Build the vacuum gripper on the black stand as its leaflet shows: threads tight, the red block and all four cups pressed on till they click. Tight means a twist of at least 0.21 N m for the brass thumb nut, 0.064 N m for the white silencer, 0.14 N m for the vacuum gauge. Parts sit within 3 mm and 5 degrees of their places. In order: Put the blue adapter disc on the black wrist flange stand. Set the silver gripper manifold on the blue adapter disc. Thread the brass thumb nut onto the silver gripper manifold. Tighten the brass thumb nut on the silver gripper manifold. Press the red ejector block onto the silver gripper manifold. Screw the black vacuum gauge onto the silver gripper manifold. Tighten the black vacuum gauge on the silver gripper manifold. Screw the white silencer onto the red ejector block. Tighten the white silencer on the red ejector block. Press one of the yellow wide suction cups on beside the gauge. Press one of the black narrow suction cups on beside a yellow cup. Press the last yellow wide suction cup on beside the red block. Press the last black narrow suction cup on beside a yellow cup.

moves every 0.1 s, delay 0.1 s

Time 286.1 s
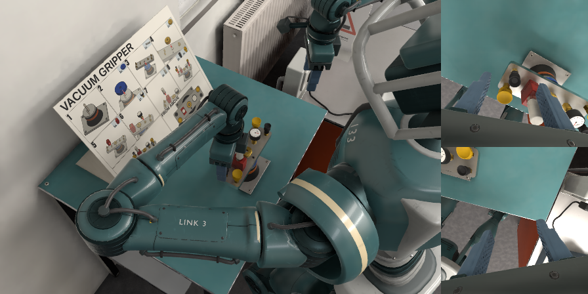C556 R558668415501600499502501600060e625620452 L507690367502600498527502596062e463634306

hold
L500500500500500500492
hold
L500500500500500500492
hold
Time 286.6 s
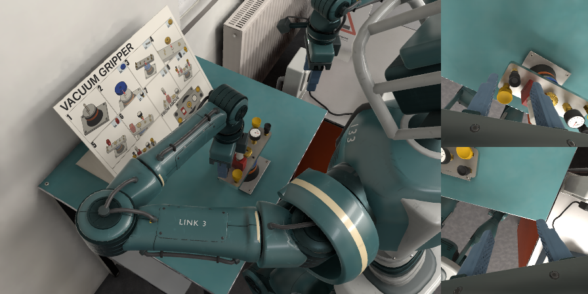C556 R558668415501600499502501600060e625620452 L507690367502600498527502596042e463634306

L500500500500500500492
hold
L500500500500500500496
hold
hold
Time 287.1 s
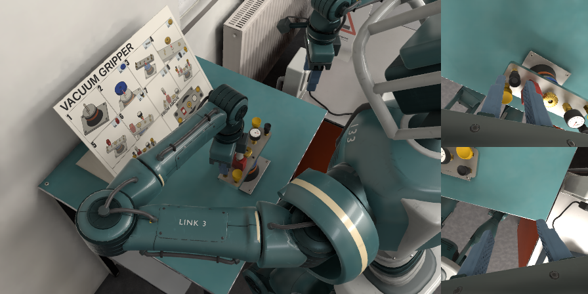C556 R558668415501600499502501600060e625620452 L507690367502600498527502596026e463634306

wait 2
L500501500
L500503500
L500505500
L501506500
L500507500
L500508500
